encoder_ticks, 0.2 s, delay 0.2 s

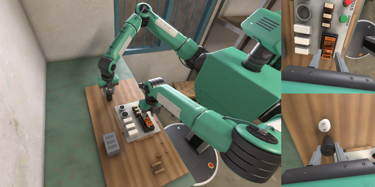R joints -48 124 30 103 108 -63 -51, 554 -422 82, 0 0 -100, -99 14 0, 37. L joints 108 -4 -105 96 -73 72 -4, 445 -153 114, -1 0 -100, -99 14 1, 39. Torso joints 555. Base. Camera 764 166 725, -43 -55 -71, -85 52 11
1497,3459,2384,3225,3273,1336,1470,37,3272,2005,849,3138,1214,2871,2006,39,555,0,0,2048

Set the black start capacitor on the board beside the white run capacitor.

1491,3460,2383,3225,3270,1342,1472,31,3264,2002,842,3137,1205,2863,2008,39,555,0,0,2048
